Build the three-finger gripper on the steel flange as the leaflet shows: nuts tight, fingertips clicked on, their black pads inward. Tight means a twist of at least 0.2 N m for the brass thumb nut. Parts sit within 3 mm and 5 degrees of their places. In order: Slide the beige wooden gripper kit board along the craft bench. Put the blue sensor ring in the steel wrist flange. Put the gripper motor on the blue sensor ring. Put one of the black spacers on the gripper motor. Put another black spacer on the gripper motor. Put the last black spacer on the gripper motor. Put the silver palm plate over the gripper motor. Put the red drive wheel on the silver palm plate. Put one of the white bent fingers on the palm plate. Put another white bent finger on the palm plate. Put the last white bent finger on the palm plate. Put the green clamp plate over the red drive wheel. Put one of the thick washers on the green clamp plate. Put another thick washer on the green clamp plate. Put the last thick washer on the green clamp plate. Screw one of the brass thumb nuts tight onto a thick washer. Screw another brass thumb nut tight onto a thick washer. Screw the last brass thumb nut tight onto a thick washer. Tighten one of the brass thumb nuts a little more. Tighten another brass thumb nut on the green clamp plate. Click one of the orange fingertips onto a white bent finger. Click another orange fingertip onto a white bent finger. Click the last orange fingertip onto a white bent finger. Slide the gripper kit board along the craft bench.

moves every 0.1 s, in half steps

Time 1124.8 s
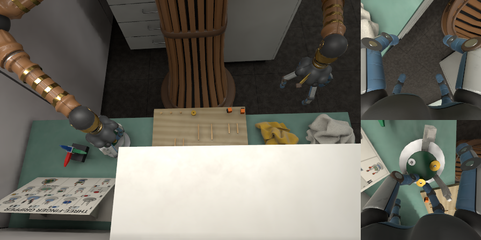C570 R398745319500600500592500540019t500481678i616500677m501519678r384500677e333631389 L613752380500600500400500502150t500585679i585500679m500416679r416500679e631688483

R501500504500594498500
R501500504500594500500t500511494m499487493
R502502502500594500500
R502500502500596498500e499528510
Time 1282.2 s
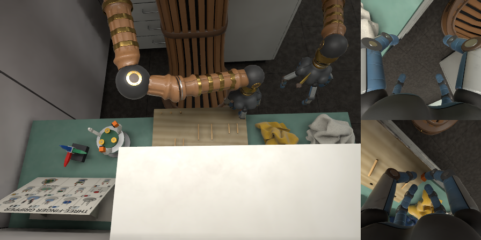C570 R544759358499600500600501495036t500472679i527500678m500528679r472500678e446658343 L613753380500600500400500502150t500585679i585500679m500416679r416500679e631688483

R522510505500494496500e523506507
Re506502503
R496498501498500498500
hold
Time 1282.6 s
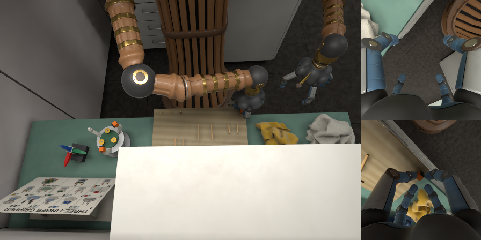C570 R547760359500600500600500498036t500472679i527500678m500528679r472500678e449658344 L613753380500600500400500502150t500585679i585500679m500416679r416500679e631688483

R500498502
R500500502
R498512502
R496524500500502500500
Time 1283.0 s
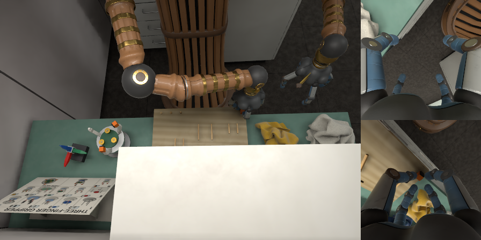C570 R547762359500600500600500498036t500472679i527500678m500528679r472500678e449659344 L613753380500600500400500502150t500585679i585500679m500416679r416500679e631688483

R496528500
R498524500
R498520502
R498518504
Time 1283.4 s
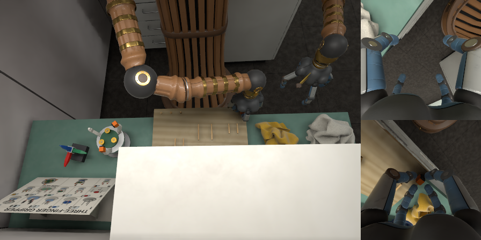C570 R547767358500600500600500497036t500472679i527500678m500528679r472500678e449663345 L613753380500600500400500502150t500585679i585500679m500416679r416500679e631688483

R498510504
hold
hold
Rt500502501i498500501m500497500r502500501
Rt500504501i496500501m500494500r504500501
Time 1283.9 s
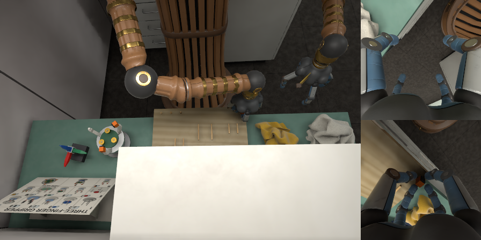C570 R547769358500600500600500497035t500473679i527500679m500527679r473500679e449663346 L613753380500600500400500502150t500585679i585500679m500416679r416500679e631688483

Rt500505500i495500500r505500500
Rt500506499i494500499m500494499r506500499
Rt500506500i494500500m500494500r506500500
Rt500505500i495500500m500495500r505500500
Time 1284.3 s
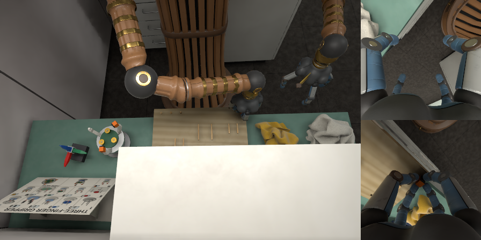C570 R547769358500600500600500497021t500480679i521500679m500520679r479500679e449663346 L613753380500600500400500502150t500585679i585500679m500416679r416500679e631688483

Rt500505500i495500500m500495500r505500500
Ri500500499m500494499r500500499
R498498502t500501500i497500499m500496500r503500499
R500488502t500508495i486499493m500489493r514499493
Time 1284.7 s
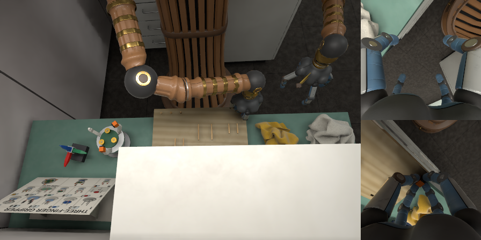C570 R547769358500600500600500497015t500482680i520500680m500517680r480500680e449663346 L613753380500600500400500502150t500585679i585500679m500416679r416500679e631688483

R500476502t500516490i476499486m500479486r525499486
R498464500t500521487i469500480m500472480r531500480e499478490
R496460501
R498472504m500473482
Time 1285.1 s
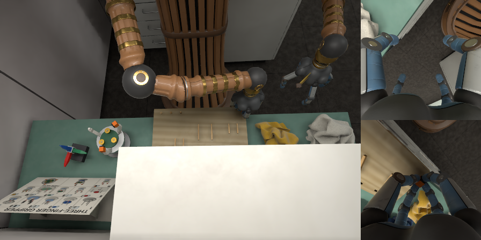C570 R547762358500600500600500497012t500484679i518500679m500515678r482501679e449659344 L613753380500600500400500502150t500585679i585500679m500416679r416500679e631688483

R498490502t500519488
hold
hold
R472486497500508500500
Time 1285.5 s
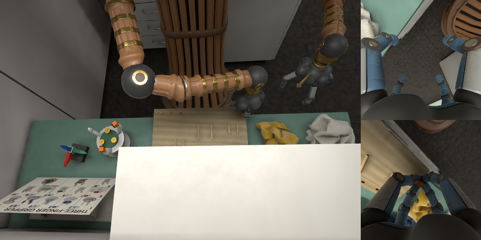C570 R547761358500600500600500496012t500484678i518500679m500515678r482501679e448659344 L613753380500600500400500502150t500585679i585500679m500416679r416500679e631688483

R442472493500518500500
R421462488500526500500e421484486
R409456487502530500500e411478487
R405454486502532500500e406478490
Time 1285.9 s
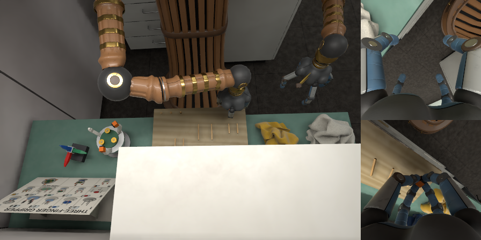C570 R529752355501600500597499476011t500484678i518500679m500515678r482501679e431656341 L613753380500600500400500502150t500585679i585500679m500416679r416500679e631688483

R405456486502530500500e406480496
R407456486502530502500e407482502
R407454486500532502500e408478507
R405454486500532502500e408476511
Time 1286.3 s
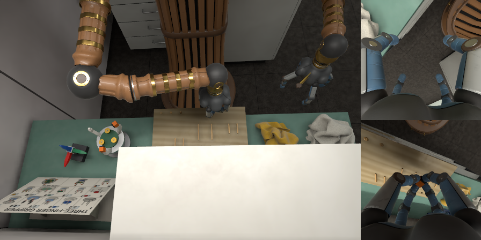C570 R509742352501600499589499454011t500484678i518500679m500515678r482501679e409651341 L613753380500600500400500502150t500585679i585500679m500416679r416500679e631688483

R405456486502530502500e409476515
R405456484502530502500e407476521
R405454484502532502500e408472525
R405454486502532502500
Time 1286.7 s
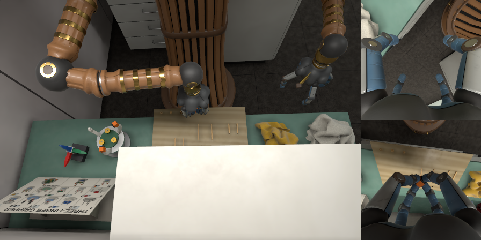C570 R488732348501600500575500434011t500484678i518500679m500515678r482501679e387646346 L613753380500600500400500502150t500585679i585500679m500416679r416500679e631688483

R405456486500532502500
R405458486500532500500
R405460484502530500500e414470546
R401466484502530502500e417470550
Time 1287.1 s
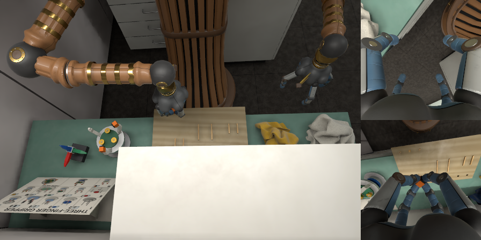C570 R467723344501600500558500418011t500484678i518500679m500515678r482501679e366640356 L613753380500600500400500502150t500585679i585500679m500416679r416500679e631688483

R399474485502532502500e420476556
R399480485500532502500e422482563
R397486485500532502500e425484567
R397492485500530500500i471499481r530498481e430488572
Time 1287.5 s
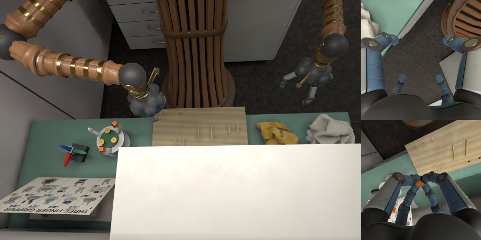C570 R445720341500600500536500407011t500484678i518500679m500515678r482501679e348636371 L613753380500600500400500502150t500585679i585500679m500416679r416500679e631688483

R397496483500530500500e436490573
R395498483500532502500e443488571
R397500483502532502500
R397500485502530500500
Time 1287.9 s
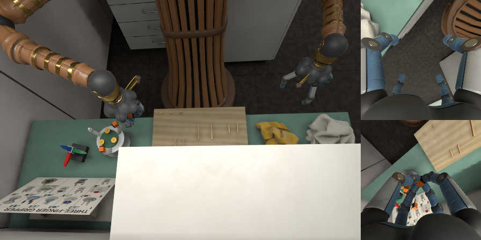C570 R422719337501600501513501401011t500484678i518500679m500515678r482500679e335634388 L613753380500600500400500502150t500585679i585500679m500416679r416500679e631688483

R397500485500528500500
R397502485498528502500e466490564
R399504485500528502500e470490559
R399508483500530502500e477496552
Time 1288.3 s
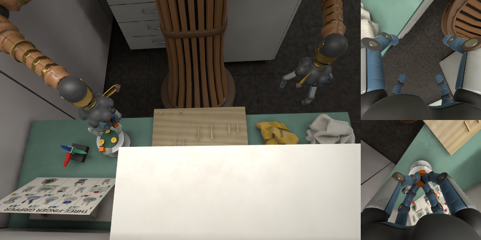C570 R399720333501600501490501400011t500484678i518500679m500515678r482500679e326633403 L613752380500600500400500502150t500585679i585500679m500416679r416500679e631688483

R399510483500534502500e479504552
R403512486500532502500e482504548
R409514487500530502500e487506539
R429516491500522502500e493508525
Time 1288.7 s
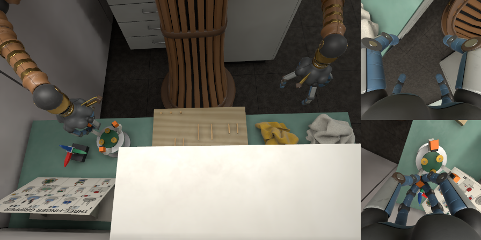C570 R378723329501600501467501406011t500484678i518500679m500515678r482500679e322634414 L613752380500600500400500502150t500585679i585500679m500416679r416500679e631688483

R452516494500514502500e496506514
R478508497498508502500e500502504
hold
R501498504
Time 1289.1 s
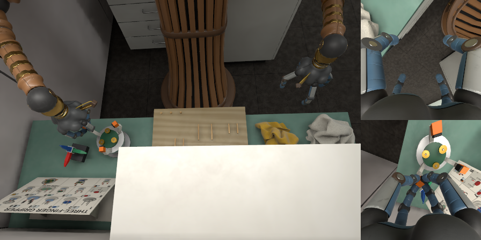C570 R374725328500600500463500407011t500484678i518500679m500515678r482500679e322635416 L613752380500600500400500502150t500585679i585500679m500416679r416500679e631688483

hold
hold
hold
hold
R502502500
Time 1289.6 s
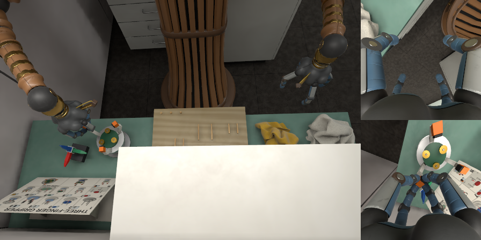C570 R374725328500600500463500407011t500484678i518500679m500515678r482500679e322635417 L613752380500600500400500502150t500585679i585500679m500416679r416500679e631688483

R502506500
R502508502
R502506502
R502506502
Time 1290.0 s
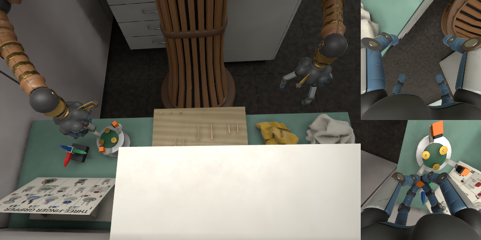C570 R374727328500600500463500407011t500484678i518500679m500515678r482500679e322636416 L613752380500600500400500502150t500585679i585500679m500416679r416500679e631688483

R500508502
hold
R500504502
hold
hold
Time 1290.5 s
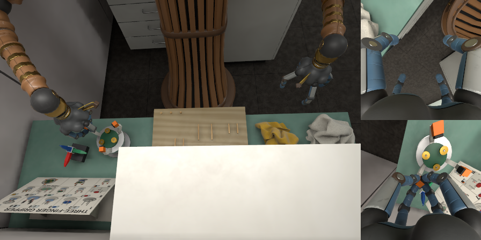C570 R374728328500600500463500407011t500484678i518500679m500515678r482500679e322637416 L613753380500600500400500502150t500585679i585500679m500416679r416500679e631688483

R500506502
R500512502
R500516502
R500518502
